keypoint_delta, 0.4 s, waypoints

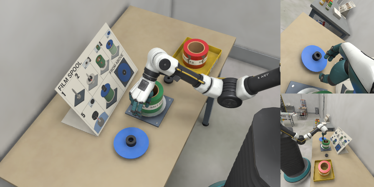R -27 1101 756, -7 99 -11, -59 -13 -80, 44, tips 15 17 125, 23 76 125, 6 77 125, -10 40 66, -21 39 60. Base. Camera 1251, -3 80 60, 100 3 0

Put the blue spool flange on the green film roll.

R441566405508495531526511519t501500500i500500500m500501500r500500500l500500500 B500500500
